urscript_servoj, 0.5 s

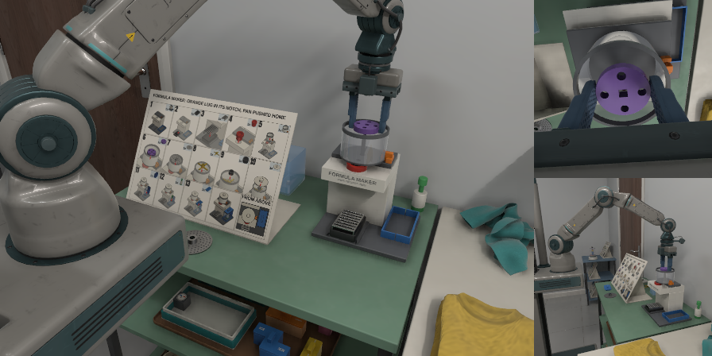R joints 32 46 6 76 -4 59 -25, 603 -294 253, 0 0 -100, 0 -100 0, 55. Torso joints 615. Base. Camera -264 -489 582, 79 40 -47, 45 -89 0
servoj([0.5567, 0.7958, 0.0995, 1.3202, -0.0782, 1.0284, -0.4422])
rq_move(128)
set_torso([0.615])
set_base([0.000, 0.000, 0.0000])

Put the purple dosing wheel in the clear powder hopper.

servoj([0.5544, 0.7992, 0.0988, 1.3339, -0.0787, 1.0118, -0.4392])
rq_move(138)
set_base([0.000, 0.000, 0.0002])
